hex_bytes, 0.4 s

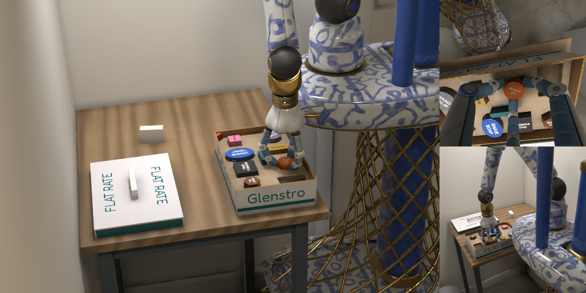R 117 893 1490, 1 100 0, -50 1 -87, 37, tips 0 -24 147, 25 14 146, -23 14 146. Base. Camera 959, -2 50 87, 100 5 0

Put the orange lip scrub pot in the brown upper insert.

7FA807760800800800B778008008007E67F88017E3816802800800800
